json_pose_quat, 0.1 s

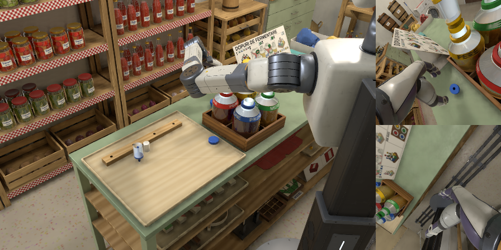R 576 -223 269, -58 75 -33, 37 -13 -92, 96, tips 15 -12 123, 21 106 124, 4 106 125, -13 107 122, -28 104 102. L 609 408 143, -1 -1 -100, -55 84 0, 65, tips 15 -7 124, 23 -86 126, 6 -87 126, -10 -40 66, -21 -39 59. Base. Camera -821 443 963, 79 5 -61, 7 -100 0
{"right": {"position": [0.576, -0.223, 0.269], "rotation": [0.562, -0.741, -0.343, 0.128], "gripper": 0.096, "thumb": [0.015, -0.012, 0.123], "index": [0.021, 0.106, 0.124], "middle": [0.004, 0.106, 0.125], "ring": [-0.013, 0.107, 0.122], "little": [-0.028, 0.104, 0.102]}, "left": {"position": [0.609, 0.408, 0.143], "rotation": [0.008, 0.287, -0.958, 0.002], "gripper": 0.065, "thumb": [0.015, -0.007, 0.124], "index": [0.023, -0.086, 0.126], "middle": [0.006, -0.087, 0.126], "ring": [-0.010, -0.040, 0.066], "little": [-0.021, -0.039, 0.059]}, "base": [0.000, 0.000, 0.000]}

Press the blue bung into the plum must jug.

{"left": {"position": [0.610, 0.407, 0.106], "rotation": [0.007, 0.287, -0.958, 0.002]}}
